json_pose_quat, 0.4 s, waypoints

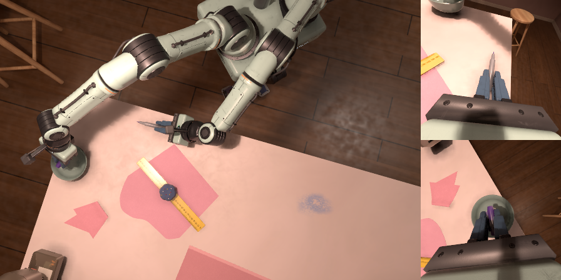R 79 -820 992, 20 -43 -88, -91 -42 0, 18. L 118 -504 920, -54 -60 -59, -74 67 0, 12. Camera 340 -429 2025, -9 5 -99, 48 88 0
{"right": {"position": [0.079, -0.820, 0.992], "rotation": [0.131, 0.817, -0.523, 0.205], "gripper": 0.018}, "left": {"position": [0.118, -0.504, 0.920], "rotation": [0.414, 0.362, -0.814, 0.184], "gripper": 0.012}}

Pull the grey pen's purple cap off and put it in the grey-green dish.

{"right": {"position": [0.084, -0.831, 0.937], "rotation": [0.126, 0.818, -0.524, 0.200], "gripper": 0.008}, "left": {"position": [0.119, -0.505, 0.920], "gripper": 0.006}}
